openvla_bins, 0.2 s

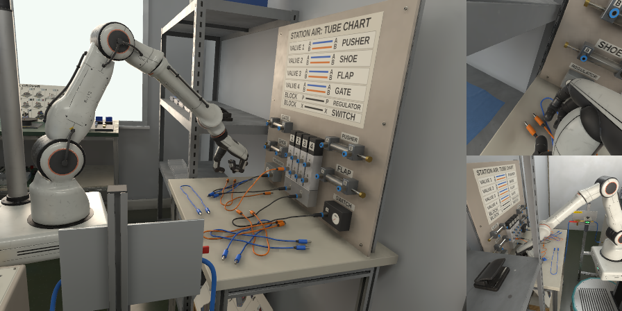R -22 76 1366, -20 88 44, 93 3 37, 17, tips 24 39 155, 25 94 157, 9 61 105, -14 57 93, -30 56 84. Base. Camera 1311, 8 -97 -24

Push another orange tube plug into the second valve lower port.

125 141 139 126 117 118 32 128 128 128 128 128 128 128 128 128 128 128 128 128 128 128 128 128 128
